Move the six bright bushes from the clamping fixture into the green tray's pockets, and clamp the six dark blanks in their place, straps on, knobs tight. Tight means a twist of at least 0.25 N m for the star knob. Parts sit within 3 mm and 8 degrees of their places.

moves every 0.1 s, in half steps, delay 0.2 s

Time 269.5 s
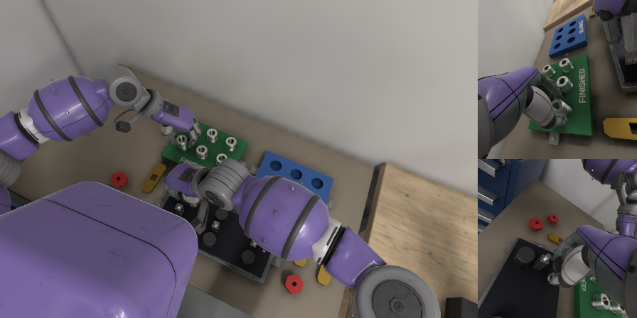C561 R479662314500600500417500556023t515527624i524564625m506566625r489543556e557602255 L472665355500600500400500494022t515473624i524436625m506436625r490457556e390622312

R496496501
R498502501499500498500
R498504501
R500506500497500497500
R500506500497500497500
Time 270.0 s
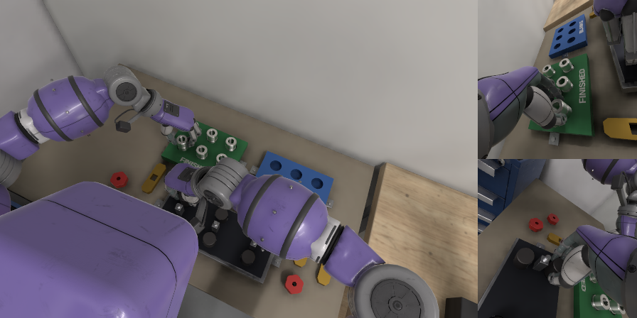C561 R478662314501600500418501557023t514528624i524564625m506566625r489543556e556602256 L472665355500600500400500494022t515473624i524436625m506436625r490457556e390622312

hold
R500502500497500499500
R500504500
R500506500499500498500t502513497i499494498m500492497
R500504500499500498500
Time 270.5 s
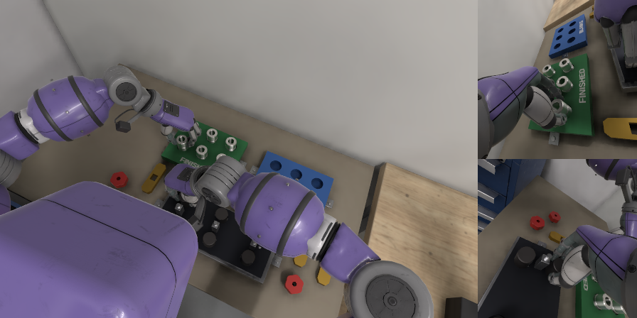C561 R478663314503600497418504556023t514528624i524564625m506566625r489543556e555602257 L472665355500600500400500494022t515473624i524436625m506436625r490457556e390622312

R500504500499500498500
R500504500497500499500
R500506500
R500506500499500498500
R499506498499500498500
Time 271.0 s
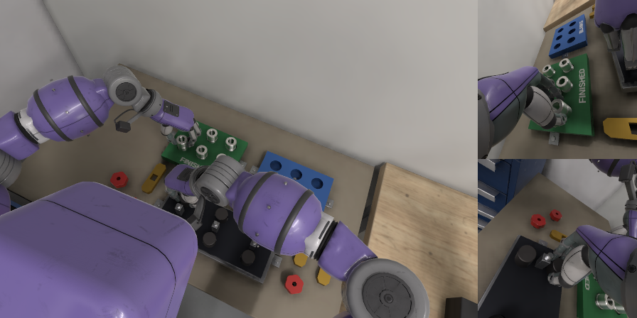C561 R478664314504600496418505556023t515527624i524564625m506566625r489543556e554603258 L472665355500600500400500494022t515473624i524436625m506436625r490457556e390622312

Ri499496499m500495498
hold
R502504499
hold
R500498500500500500500
